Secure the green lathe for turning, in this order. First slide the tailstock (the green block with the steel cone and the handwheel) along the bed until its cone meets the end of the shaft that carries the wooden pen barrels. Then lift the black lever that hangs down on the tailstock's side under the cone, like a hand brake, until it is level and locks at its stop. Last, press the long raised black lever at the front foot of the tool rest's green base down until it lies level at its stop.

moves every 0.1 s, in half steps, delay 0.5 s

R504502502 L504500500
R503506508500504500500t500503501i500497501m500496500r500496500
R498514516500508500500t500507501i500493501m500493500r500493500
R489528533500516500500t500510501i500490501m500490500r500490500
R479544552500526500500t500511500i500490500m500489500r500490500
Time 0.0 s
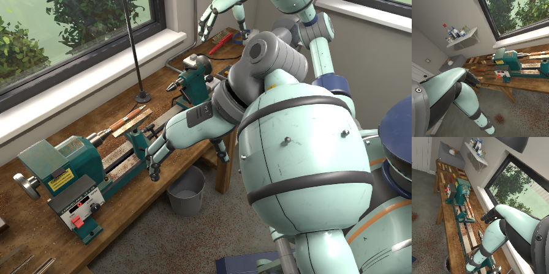C547 R517596433500600498401500488096t515488623i521606624m504606625r487607622e596605462 L497595321500600500599500513096t515512623i521394624m504394625r487393622e542576251

R474558565500532500500t500510500i500490500m500489500r500489500e477538508
R473562569500534500500t500502500i500499500m500499500r500494500e498518504
R473562571502534500500t500514501i500492501m500496500r500494500e516496500
R475560575502536502500t500503500i500499500m500498500r500499500
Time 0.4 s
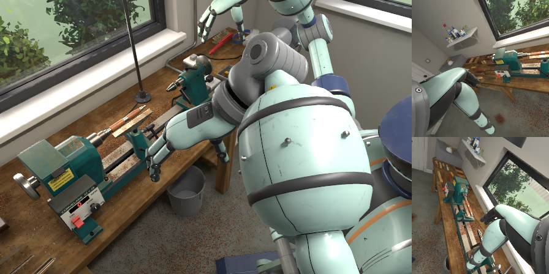C547 R515599437500600498400500495089t515495624i521598626m504599625r488600622e595608463 L497595321500600500599500513096t515512623i521394624m504394625r487393622e542576251

R473560573502536502500t500503500i500497500m500495500r500497500
R467562572502536500500i500503499m500499500
R463564570502536500500t501516499i500492500m500495500
R467564568502534502500t500500499i500500499m500498500
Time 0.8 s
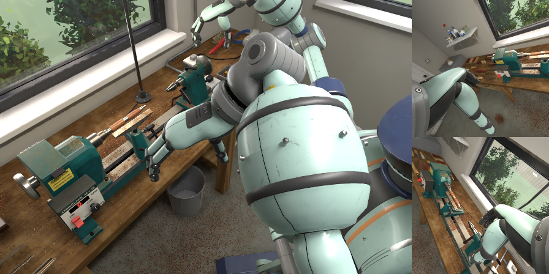C547 R508610449500600497401501516074t515502624i521591626m504592625r488590622e594615464 L497595322501600500599499513096t515512623i521394624m504394625r487393622e542576251

R474564559502530502500t500502500i500498500m500498500
R480568546500524502500t499492500i500502500m500501500
R489574531500516500500
R496576517502508500500t500499500m500499500
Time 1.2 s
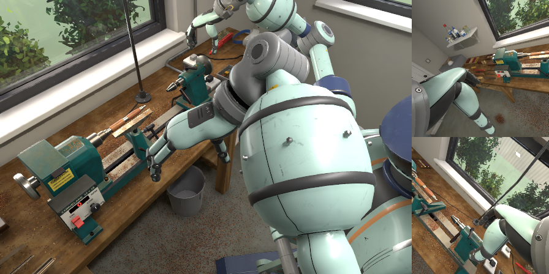C547 R501623465500600498409501542066t515507625i521589626m504588625r488587622e599613464 L497595321500600500599500513096t515512623i521394624m504394625r487393622e542576250

R500568504t500505500i500496500m500496500r500496500
R504556502t500505500m500495500r500495500
R504540500t500505500i500496500m500495500r500495500
R504526500t500504500i500495500m500495500r500495500
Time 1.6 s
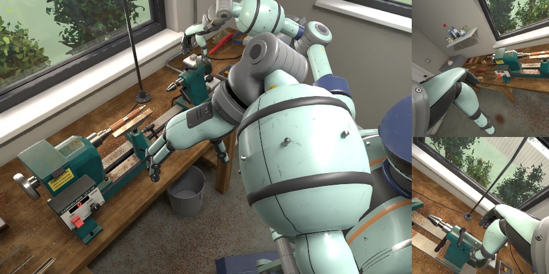C547 R495638477499600498420500560061t515510624i521586625m504586625r488587622e597614464 L497595321500600500599500513096t515512623i521394624m504394625r487393622e542576250

R504514500t500504500i500495500m500495500r500495500
Rt500499500i500495500m500495500r500495500
Ri500495500m500495500r500495500
Ri500495500m500495500r500495500
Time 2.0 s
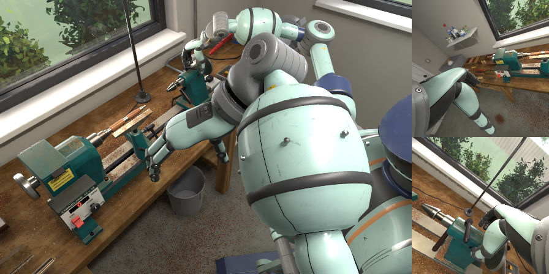C547 R494653478499600499421500562054t515513624i521583626m504582625r488582622e599612463 L497595321500600500599500513096t515512623i521394624m504394625r487393622e542576251

Ri500494500m500500499r500499500
Rt501511499i500495499m500497499r500498500
Rt502529494i500486496m500493497r500496499 Lt501500500i500499500
Rt504543486i499477493m500487496r500493499 Lt520488503i501493497m500496500r500499500
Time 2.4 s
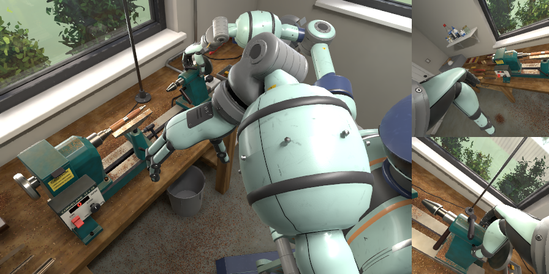C547 R494655478499600499421500562048t514514625i521577626m504576626r488577622e599612463 L497595321500600500599500513096t515512623i521394624m504394625r487393622e542576251

Rt506542485i499475492m500486496r500492498 Lt550458495i502483492m500486497r499491497
Rt506543484i499473492m500484496 Lt559429477i504468479m500466488r498484494
Lt535411458i505470478m500466485r496471483
L504498500t495421455m500471482
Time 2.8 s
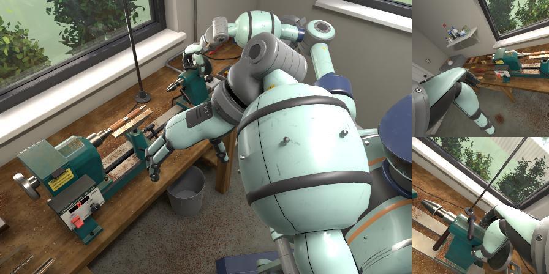C547 R494655478499600499421500562044t514515624i521574626m504575625r488575622e599612463 L497595321501600500599499513096t515512623i521394624m504394625r487393622e542576251

Lt478451471r498485489
Lt480479489i501495495m501492492r498490491
Lt489494498i500496496r499493493
Li500497496
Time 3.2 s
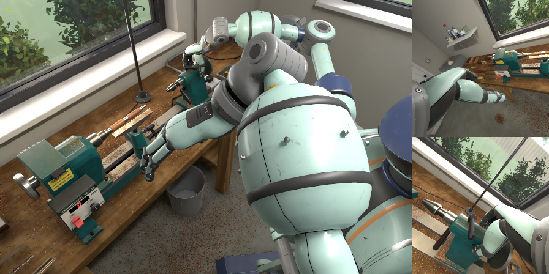C547 R494655478499600499421500561040t514518624i521573625m504574625r487575621e599612463 L497595321501600500599499513075t573461613i524372612m504369619r486381617e542576251

R499496494 Li500499499m500499499
R492496485 Li500500499
R481496472 Li500501500
R472496457 Li500498497
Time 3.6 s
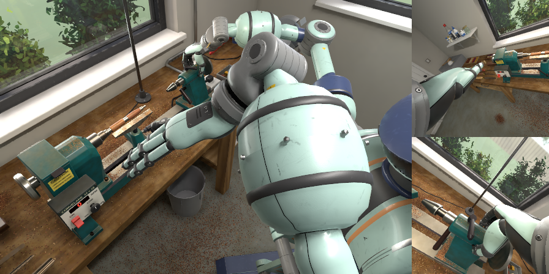C547 R494655478499600498421500561040t514518624i521573625m504574625r487574621e599612463 L497595322500600500599500513029t558397575i527359600m504348603r482357600e542576251

R465498447
R460498444
R460498444t509544484
R462498445
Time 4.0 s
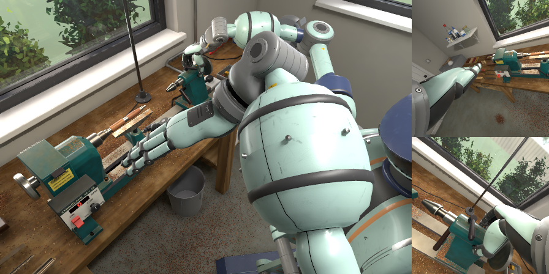C547 R492655476499600499421500562041t512517624i520573625m503574625r487574621e597614464 L497595322500600500599500513028t555396575i527359600m505347602r482355598e542576251

R467498447
R469496451
R474496458
R478496464
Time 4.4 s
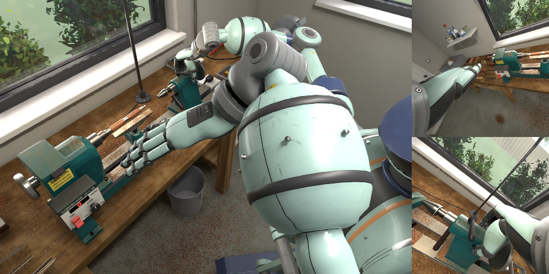C547 R484655466499600499421500562041t512517624i521573625m503573625r487574621e587621465 L497595322500600500599500513030t555396575i527357597m505347602r482355598e542576251

R485496473
R492496481
R497496486
R497496486
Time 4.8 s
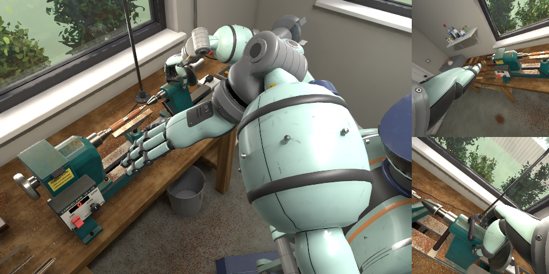C547 R478655458500600499421500562041t513517624i521573625m503573625r487574621e578628464 L497595322500600500599500513030t555396575i527357597m505347602r482355598e542576251

R497496486
hold
R497496486498500502500t510544483
hold
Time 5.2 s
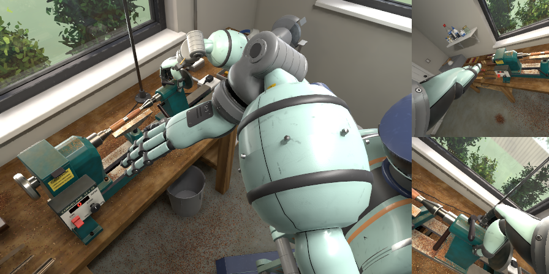C547 R475655455500600499421500562041t512517624i520573625m503573625r487574621e571634463 L497595322500600500599500513030t555396575i527357597m505347602r482355598e542576251

Rt508532491i500482495m501489497r501495499 L502502496
R499496490t502510499i500495499m500497499r500499500 L498506500500504500500
R499496492t500499500i500501500m500501500r500501500 L497514506498508502500e494508505
R501496494 L491528515496514502500e496506504
R506498497t502500500i500501500m500501500r500501500 L490536523494520503500e485518508
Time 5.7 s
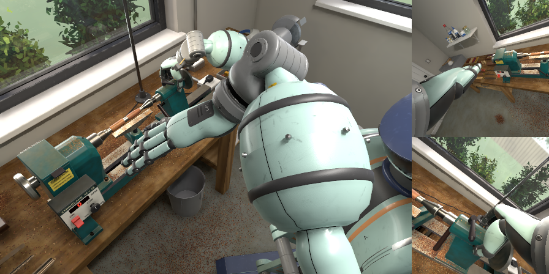C547 R475655455499600499422500562041t512517624i520573625m503573625r487574621e571634462 L497595322500600500599500513030t555396575i527357597m505347602r482355598e542576251

R508496501t503500500r500501500 L489542531494524505500e473530511
R506494503t503498500i500502500m500503500r500503500 L487550535492526505500e469536511
R508486503t503494500i500506500m501506500r500507500 L485552536492528503500
R510474503t504492500i501511500m501510500r501510500 L485550536492528503500
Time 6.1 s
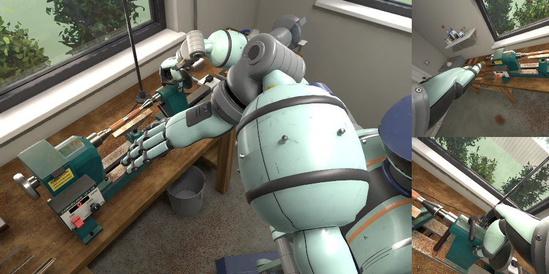C547 R474655454499600499421500562044t509515624i520574625m503575625r487575621e571634463 L496598323500600499600501508030t555396575i527357597m505347602r482355598e542576251

R512454503t503492500i501511500m501510500r501511500 L485550536494526505500
R516438500t502493500i501511500m500510500r501511500 L487550535494526505500
R531440487500498502500t500494500i500508500m500508500r500509500 L487550535492528505500
R549450471502494502500t500496500i500504500m500504500r500504500 L487550533492528505500
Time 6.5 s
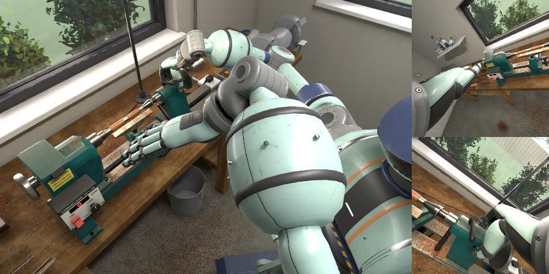C547 R475654454499600498421500562049t512513624i520577625m503577626r487578621e572634463 L492608330496600493599503489030t555396575i527357597m505347602r482355598e538581253

R570464455502492502500 L489550533494526503500
R583480446502492502500i500499500r500499500 L487550535494526503500e478538518
R579500448500488502500r500499500 L487550535492526505500
R564520453498484500500 L487548535492526505500
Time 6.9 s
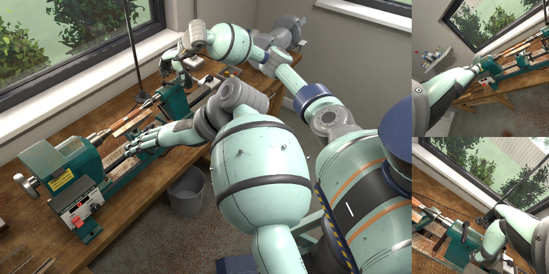C547 R477643454498600498421500562071t515504624i521591625m504590626r488591622e569634462 L488619338492599489595504469030t555396575i527357597m505347602r482355598e533587257

R539552464498478496500 L487550533494526505500
R513580473497472494500 L483552536494528505500
R496596480495468492500 L483552536492528503500
R490602483495468492500 L485550536492526503500
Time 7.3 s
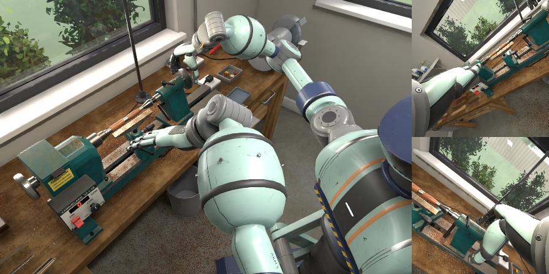C547 R491637443497600501418497557076t515501624i521593625m504593626r488594622e583624465 L484631346487598486586504450030t555396575i527357597m505347602r482355598e529593261

R494600484498472500500 L485548534492526505500
R502594482499476510500 L485548534494526505500
R508584481502482520500 L487548533494526505500
R514576482505488530500e500514502 L489548531494526505500
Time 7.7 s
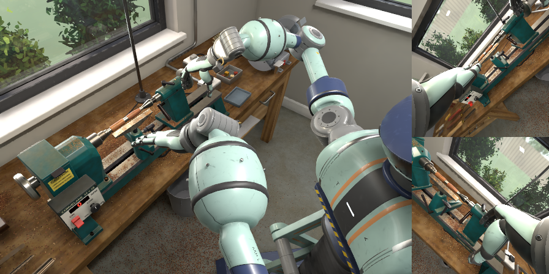C547 R497650435500600499409501541076t515501624i521592625m504593626r488593622e595616464 L480642353480597483574503433030t555396575i527357597m505347602r482355598e526601265

R517566484505490532500e498526504 L489544529494524505500
R517558484505492530500 L491540527494522503500
R515556486505492528500 L490536525494520503500
R515556486505492526500 L492534523494518503500
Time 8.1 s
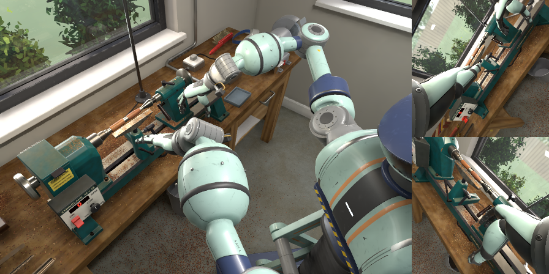C547 R496669431500600498403501523076t515501624i521592625m504592626r488593622e596614464 L476652360475595482561501421030t555396575i527357597m505347602r482355598e524607270

R513552487505492526500 L492532521496516502500
R511542489504494522500 L496526517496514502500
R507530493504496518500 L497518512498510502500
R506516497 L501508506
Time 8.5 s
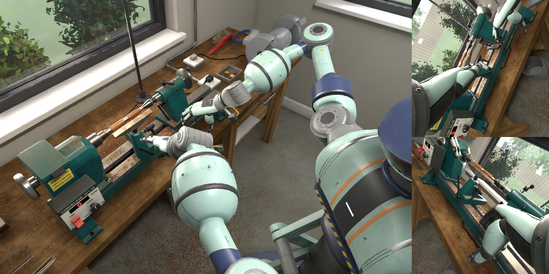C547 R498684427479598501403479515076t515501624i521592625m504592626r488593622e601615464 L473662367470594483545498411030t555396575i527357597m505347602r482355598e522614275

R504504500500498504500 L504502502500502502500
L504498500
R504500502500500500500
hold
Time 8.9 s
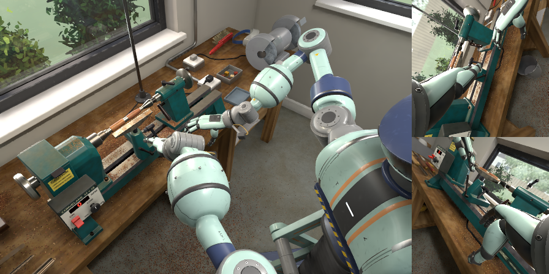C547 R499696424460592502409460509076t515501624i521592625m504592626r488593622e600621465 L470669372466592483533495406030t555396575i527357597m505347602r482355598e522620281

hold
R504498502 L506498497
R506498503 L508496497
hold
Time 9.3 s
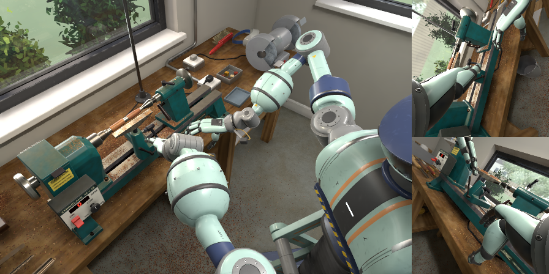C547 R500698424458591502410458508076t515501624i521592625m504592626r488593622e599622465 L470670373465592484531495405030t555396575i527357597m505347602r482355598e522621281

hold
hold
Rt503502501i500502500
Rt527516501i501511498m500509500r500503500
Rt551542490i503531488m500526498r499515498
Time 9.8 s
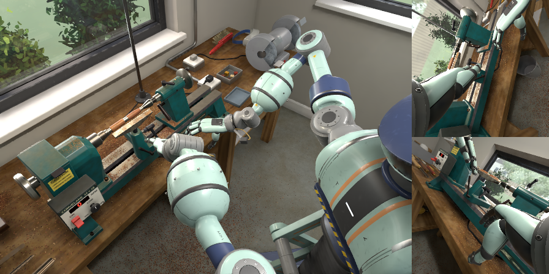C547 R500697424458591502410458508076t515501624i521592625m504592626r488593622e600621465 L470670373465592484532495405030t555396575i527357597m505347602r482355598e522620280

Rt553567471i505543477m501548486r497534490
Rt525579455i505537475m501545482r496541482
Rt491567457i503520484m501529483
Rt482538475i501508492m500511491r498514490
Rt484515492i500503497m500508492r499509491
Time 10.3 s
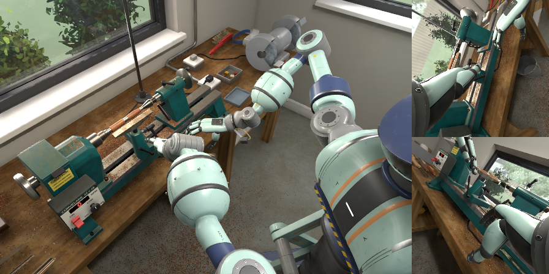C547 R500697424458591502410458508075t531508626i521599624m504597626r488595622e600621465 L470670373465592484532495405030t555396575i527357597m505347602r482355598e522620280

Rt492504499i500502498
R496502502r499505495
R482504504
R468506503
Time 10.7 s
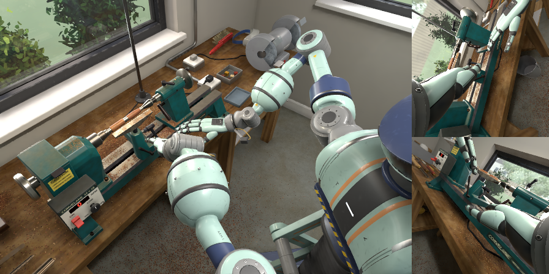C547 R500697424458591502410458508033t568596577i527641599m504647608r484637605e600621465 L470670373465592484531495405030t555396575i527357597m505347602r482355598e522620280

R452508505
R448504505
R458496504
R476484502
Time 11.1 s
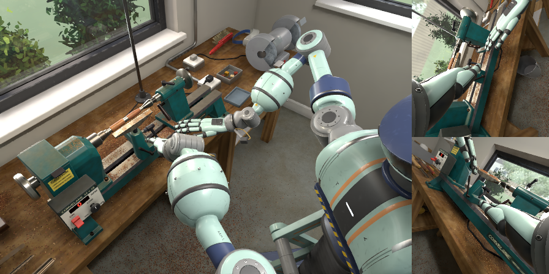C547 R499698424458591502410458508029t556604574i527644597m504654602r483645597e598622465 L470670373465592484531495405030t555396575i527357597m505347602r482355598e522620280

R494470499
R504462498
R504454500r500504495
R504456500r499506493
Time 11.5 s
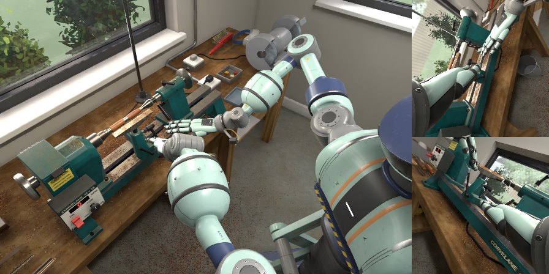C547 R490699425458591502410458508029t555604574i527644597m504654602r482645597e592626465 L470670373465592484531495405030t555396575i527357597m505347602r482355598e522620280

R506462497r500504495
R508468495r500503496
R508478499r500501499
R506484499
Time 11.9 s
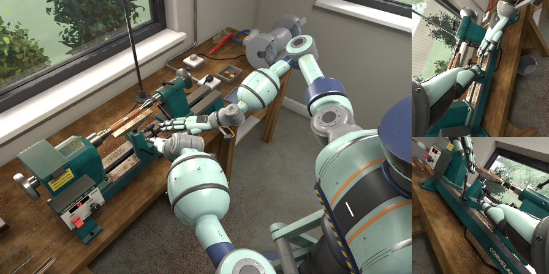C547 R487695425458591502409458508029t555604574i527644597m504654602r483640603e592626465 L470670373465592484531495405030t555396575i527357597m505347602r482355598e522620280

R504488500
Rr500502497
Rr500504494
hold
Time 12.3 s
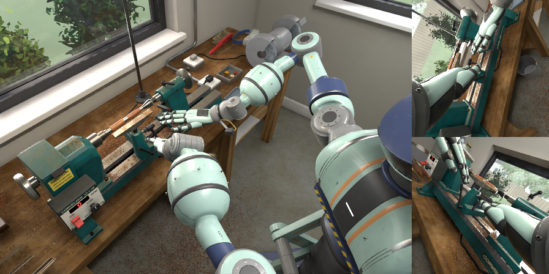C547 R487687424458591502410458508029t555604574i527644597m504654602r482645597e595623465 L470670373465592484531495405030t555396575i527357597m505347602r482355598e522620280

R506496499r501506494 L500502502
R512496499r501508491 L492510505
R524500498502498502500r501507492 L484520506
R537506492502496502500 L475530507
